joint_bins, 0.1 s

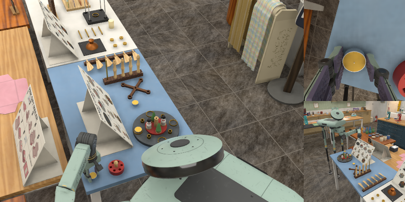R joints -63 100 80 125 76 92 126, 608 -7 23, 0 0 -100, -16 -99 0, 36. Torso joints 616. Base. Camera -175 586 1430, 43 -57 -70, -78 -62 2

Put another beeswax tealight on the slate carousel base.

128 129 125 127 125 130 128 64 128 128 128 128
